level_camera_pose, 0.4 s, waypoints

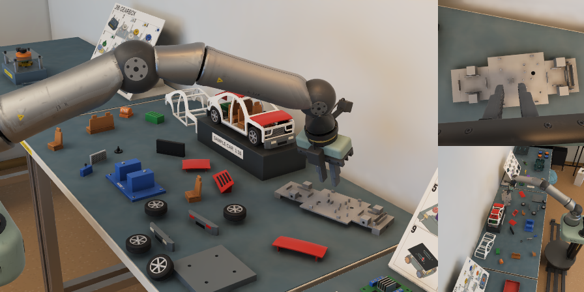R 247 586 1186, 23 93 28, 76 0 -65, 22. Base. Camera 671, 0 39 92, 100 0 0
R562646547523593528576500435022 B500500500

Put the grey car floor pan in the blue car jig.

R564660550524593529576500435022
